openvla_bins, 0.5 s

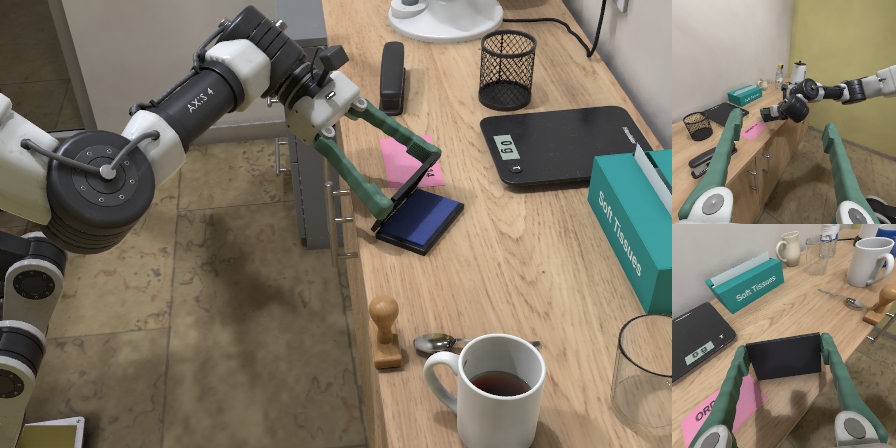R 88 -56 1054, 74 66 -6, -55 55 -63, 109. L -176 -402 1170, 53 64 -55, -84 43 -31, 124. Camera 1419, -6 -78 -63

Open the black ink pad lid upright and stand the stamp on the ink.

115 123 134 88 167 83 217 128 128 128 128 128 128 255
